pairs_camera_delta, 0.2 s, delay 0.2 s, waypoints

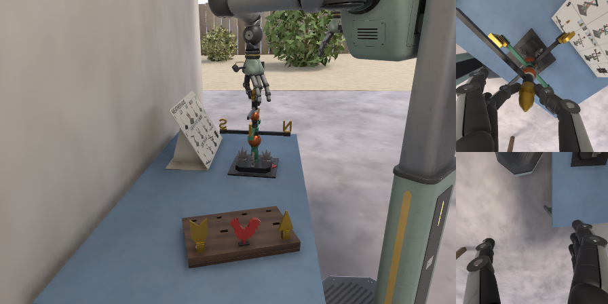R 492 -449 1553, 3 93 36, -99 -3 15, 126, tips 0 -75 145, 23 74 147, 0 74 147, -23 74 147. L 98 -228 1388, 2 93 36, -52 -30 80, 20, tips 0 12 145, 23 -78 145, 0 -26 147, -23 -79 144. Base. Camera 609, -2 -93 -36

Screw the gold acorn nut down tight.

R: position x=+0 y=+0 z=+0 ring ring_x=+0 ring_y=+0 ring_z=+0 | L: position x=+0 y=+0 z=+0 rotation rx=+0.1 ry=+8.6 rz=+3.4 grip=-16 thumb thumb_x=+0 thumb_y=-7 thumb_z=-3 index index_x=+0 index_y=+0 index_z=+0 middle middle_x=+0 middle_y=+14 middle_z=-4 ring ring_x=+0 ring_y=+0 ring_z=+0 | base forward=+0 left=+0 turn_left=+0.0
